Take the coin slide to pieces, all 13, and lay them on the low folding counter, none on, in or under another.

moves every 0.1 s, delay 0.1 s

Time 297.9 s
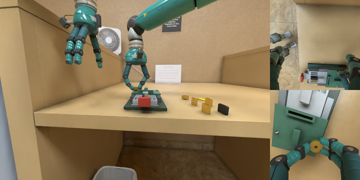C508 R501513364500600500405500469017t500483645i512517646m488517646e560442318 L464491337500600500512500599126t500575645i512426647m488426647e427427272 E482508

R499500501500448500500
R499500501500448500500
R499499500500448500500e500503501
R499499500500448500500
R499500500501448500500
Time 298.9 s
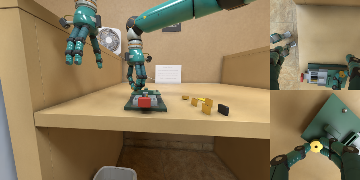C508 R500513364500600500564500423017t500483645i512517646m488517646e561449320 L464491337500600500512500599126t500575645i512426647m488426647e427427272 E482508

R499500499500448500500
R499500499500448500500
R499499499500448500500
R500499499500448500500
R500500499500447501500
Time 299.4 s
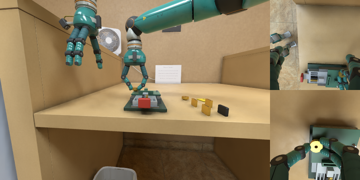C509 R500512364500600500600500509017t500483645i512517646m488517646e561450322 L464490338500600500512500599126t500575645i512426647m488426647e427425273 E482508

R500499499500447501500e502501501
R500499499500448500500
R500499500500448500500
R501499500500447500500
R501499500500447500500
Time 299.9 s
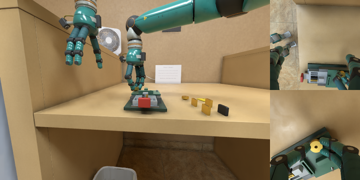C508 R500513363500600500549500587017t500483645i512517646m488517646e562453321 L464491337500600500512500599126t500575645i512426647m488426647e427427272 E482508

R500499500500448500500t500514495i500488495
R500499501500448500500e501501500
R501499501500450500500
R500499500500459500500
R500499500500470500500
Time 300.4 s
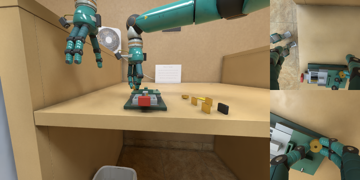C508 R501512363500600500458500591017t500482646i512517646m488517646e563454322 L464491337500600500512500599126t500575645i512426647m488426647e427427273 E482508

R500499500500484500500
R500499500500494500500
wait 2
Rt500511496i500492498m500492498
Rt500504499i500497499m500497499
Rt500499500i500501500m500501500
